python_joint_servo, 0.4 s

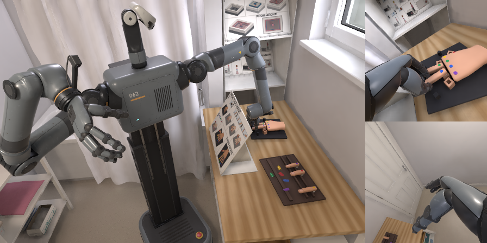R joints 28 69 23 122 -93 91 -89, 449 -189 615, 23 77 -59, 88 -43 -22, 96, tips 17 -13 122, 29 106 123, 6 107 125, -18 107 121. L joints 16 103 -95 95 -110 45 -5, 54 622 55, 5 15 -99, 90 -44 -3, 11, tips 17 -33 123, 25 -61 124, 6 -60 124, -14 -42 56. Torso joints 796. Base. Camera 965 -244 953, -76 33 -56, 46 88 -11
right.servo_j([0.497, 1.210, 0.397, 2.137, -1.625, 1.584, -1.557])
right.gripper.move(0.096)
right.move_thumb(0.017, -0.013, 0.122)
right.move_index(0.029, 0.106, 0.123)
right.move_middle(0.006, 0.107, 0.125)
right.move_ring(-0.018, 0.107, 0.121)
left.servo_j([0.279, 1.806, -1.650, 1.657, -1.928, 0.786, -0.087])
left.gripper.move(0.011)
left.move_thumb(0.017, -0.033, 0.123)
left.move_index(0.025, -0.061, 0.124)
left.move_middle(0.006, -0.060, 0.124)
left.move_ring(-0.014, -0.042, 0.056)
torso.move(0.796)
base.move(0.000, 0.000, 0.000)

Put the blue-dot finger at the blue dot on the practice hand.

right.servo_j([0.503, 1.213, 0.392, 2.136, -1.625, 1.584, -1.553])
left.servo_j([0.278, 1.811, -1.650, 1.639, -1.869, 0.775, -0.153])
left.gripper.move(0.000)
left.move_thumb(0.020, -0.059, 0.112)
left.move_index(0.024, -0.048, 0.120)
left.move_middle(0.006, -0.049, 0.119)
left.move_ring(-0.013, -0.042, 0.056)
